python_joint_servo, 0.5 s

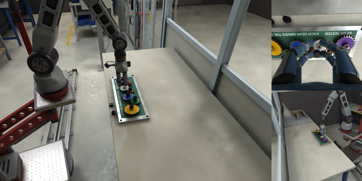R joints 17 20 132 -1 28 -94, 649 -120 932, 0 -1 -100, 22 98 -1, 14, tips 19 -15 147, 18 15 146, -18 17 147, -18 -17 147. Torso joints 430. Base. Camera 358 -970 1548, 33 73 -60, 91 -41 0
arm.servo_j([0.304, 0.343, 2.303, -0.015, 0.491, -1.644])
arm.gripper.move(0.014)
arm.move_thumb(0.019, -0.015, 0.147)
arm.move_index(0.018, 0.015, 0.146)
arm.move_middle(-0.018, 0.017, 0.147)
arm.move_ring(-0.018, -0.017, 0.147)
torso.move(0.430)
base.move(0.000, 0.000, 0.000)

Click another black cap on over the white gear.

arm.servo_j([0.281, 0.351, 2.319, -0.001, 0.470, -1.633])
arm.move_index(0.018, 0.015, 0.147)
arm.move_middle(-0.018, 0.007, 0.144)
arm.move_ring(-0.018, -0.007, 0.144)
